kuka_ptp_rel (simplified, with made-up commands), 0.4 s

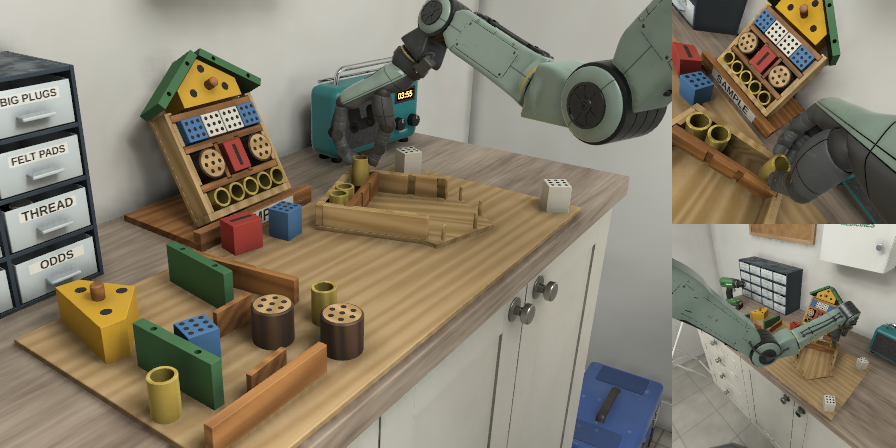R joints 19 31 75 27 -79 -41, 735 -109 88, 0 4 -100, 91 40 2, 21, tips 20 35 149, 31 76 150, 8 75 149, -14 52 68. Torso joints 780. Base. Camera 4 805 469, 60 -69 -40, -76 -65 0

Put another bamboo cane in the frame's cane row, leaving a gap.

PTP_REL {A1 -0.01, A2 -0.20, A3 -1.24, A4 0.14, A5 1.29, A6 -0.65}
GRIP(6.2)
